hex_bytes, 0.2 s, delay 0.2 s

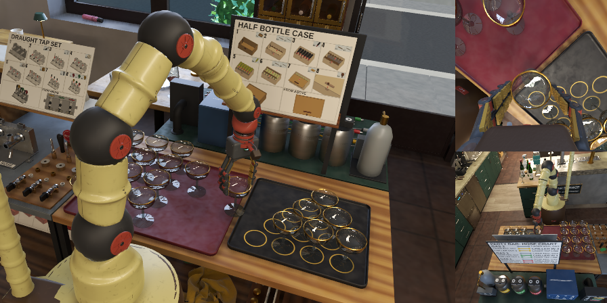R 87 785 1024, -1 100 0, 87 1 49, 88. Camera 944, 4 54 84, 100 -7 0

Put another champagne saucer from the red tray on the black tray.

6B69C485D8048077FF5D3
